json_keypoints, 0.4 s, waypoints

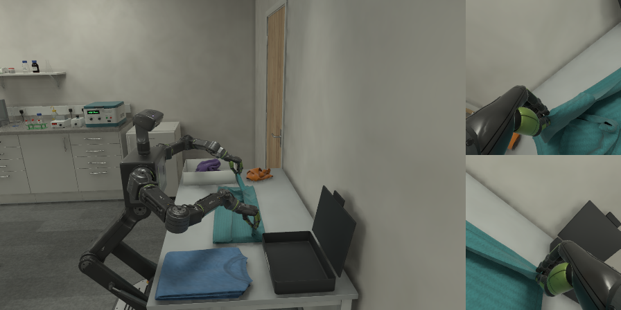R 570 -210 67, 28 0 -96, 96 -1 28, 0, tips 15 34 123, 21 48 125, 5 45 125, -13 47 122, -28 49 109. L 517 264 156, 21 0 -98, -98 1 -21, 0, tips 14 -38 125, 21 -52 126, 4 -49 126, -12 -47 122, -28 -49 109. Base. Camera 426 -1579 852, 3 95 -30, 100 -4 -2
{"right": {"points": [536.3, -209.5, 182.3, 560.2, -209.9, 64.2, 579.4, -210.1, 69.8], "thumb": [15.3, 34.3, 123.1], "index": [21.1, 47.8, 124.8], "middle": [4.9, 45.3, 124.6], "ring": [-12.8, 46.7, 121.7], "little": [-27.6, 49.2, 109.3]}, "left": {"points": [491.4, 264.6, 273.3, 507.2, 264.3, 153.9, 526.8, 264.2, 158.2], "thumb": [14.4, -38.0, 124.6], "index": [20.9, -51.6, 125.8], "middle": [4.0, -48.6, 126.3], "ring": [-12.1, -47.4, 121.5], "little": [-27.5, -48.8, 109.3]}, "base": [0.0, 0.0, 0.000]}

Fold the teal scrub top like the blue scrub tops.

{"right": {"points": [521.1, -209.6, 168.1, 553.6, -210.0, 52.2, 572.3, -210.1, 59.2], "thumb": [20.1, 68.2, 106.7], "index": [18.3, 26.5, 113.3], "middle": [5.5, 37.2, 119.2], "little": [-28.0, 49.6, 109.3]}, "left": {"points": [444.9, 265.1, 225.0, 464.4, 265.4, 106.1, 483.8, 265.2, 111.0], "thumb": [20.5, -77.4, 102.9], "index": [19.1, -29.6, 114.7], "middle": [4.8, -35.6, 119.2], "little": [-27.0, -49.0, 109.2]}, "base": [-0.1, 0.1, 0.000]}
